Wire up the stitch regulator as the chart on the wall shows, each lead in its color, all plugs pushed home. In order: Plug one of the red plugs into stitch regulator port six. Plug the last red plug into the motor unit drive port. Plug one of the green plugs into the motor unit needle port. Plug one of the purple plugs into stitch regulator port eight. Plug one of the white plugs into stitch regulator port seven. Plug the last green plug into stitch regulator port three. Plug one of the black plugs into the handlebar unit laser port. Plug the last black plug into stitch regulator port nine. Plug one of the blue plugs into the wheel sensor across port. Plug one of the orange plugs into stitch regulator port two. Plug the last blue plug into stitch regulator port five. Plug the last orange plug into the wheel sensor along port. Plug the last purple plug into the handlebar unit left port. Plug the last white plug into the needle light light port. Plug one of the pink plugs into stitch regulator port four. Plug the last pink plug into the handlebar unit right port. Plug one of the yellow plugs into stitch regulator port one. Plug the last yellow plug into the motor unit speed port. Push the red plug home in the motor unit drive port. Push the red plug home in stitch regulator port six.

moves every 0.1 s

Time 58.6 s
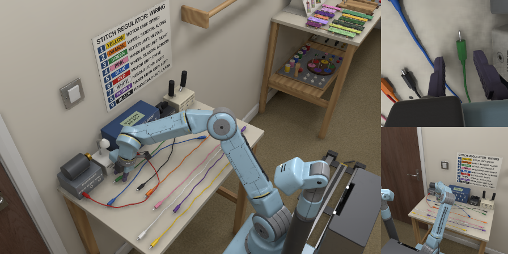C542 R434769470476597490428489568038e526701475

R499506500
R498505501
R497504502
R497504503
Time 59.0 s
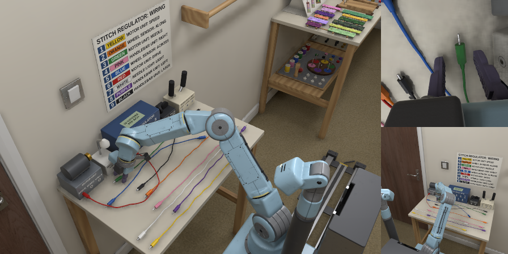C542 R433771471476597490428489568038e525703476

R497504503
R497504503
R496503503
R496501504
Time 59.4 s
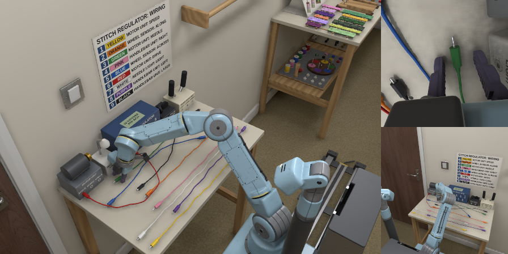C542 R431772472476597490428489568038e523704477

R496500504
R497500503
R498500501
R499500500
